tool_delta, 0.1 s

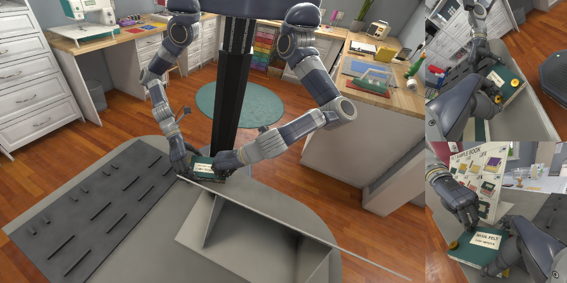R -17 566 463, 68 72 -14, -11 -9 -99, 96, tips 16 -11 122, 21 114 119, 4 99 125, -12 115 117, -28 112 97. L 82 554 422, 0 100 0, 94 -1 -34, 9, tips 15 -36 124, 27 -62 126, 5 -57 125, -10 -40 63, -22 -40 57. Base. Camera 597, 5 69 73, 100 -7 0

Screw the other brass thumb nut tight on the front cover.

R500500500500500500493t500506501i500500500m500496500r500500500l500501499 L502498504500500552491t501491497i496509497m501504498r500499499l501500499 B500500500
